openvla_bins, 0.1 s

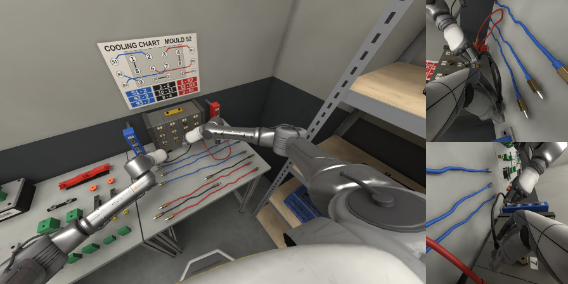R -142 -8 879, -32 9 94, -86 39 -33, 12, tips 16 30 122, 18 71 123, 6 46 80, -11 44 71. L -305 99 808, -43 18 89, -75 48 -46, 0, tips 18 -40 123, 19 -62 124, 7 -49 69, -11 -46 61. Base. Camera 712, 0 -69 -73

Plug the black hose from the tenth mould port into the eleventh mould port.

128 127 127 128 128 128 28 128 128 128 128 128 128 128 128 128 128 128 128 130 127 128 128 129 129 0 128 128 128 128 128 128 128 128 128 128 128 128 128 128 128
